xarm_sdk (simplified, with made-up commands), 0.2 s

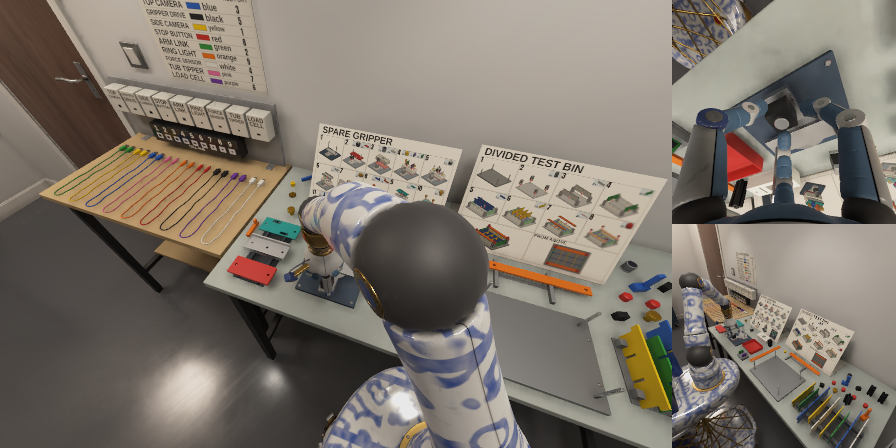R 348 323 855, 4 -2 -100, 87 49 2, 43, tips 0 -30 147, 25 15 147, -25 15 147. Base. Camera 14 178 1477, 63 22 -75, 33 -94 0
arm.set_servo_cartesian([348.2, 323.4, 854.8, 178.6, 2.3, 119.2])
arm.set_gripper_position(257)
arm.move_thumb(0.0, -29.9, 146.8)
arm.move_index(25.3, 14.6, 146.9)
arm.move_middle(-25.2, 15.1, 147.1)
base.move(0.0, 0.0, 0.0)

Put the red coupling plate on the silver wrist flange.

arm.set_servo_cartesian([348.2, 323.6, 864.3, 178.6, 2.3, 119.2])
arm.set_gripper_position(260)
arm.move_thumb(0.0, -29.8, 147.2)
arm.move_index(25.9, 14.8, 146.9)
arm.move_middle(-24.9, 15.6, 147.0)
base.move(0.0, 0.1, 0.0)
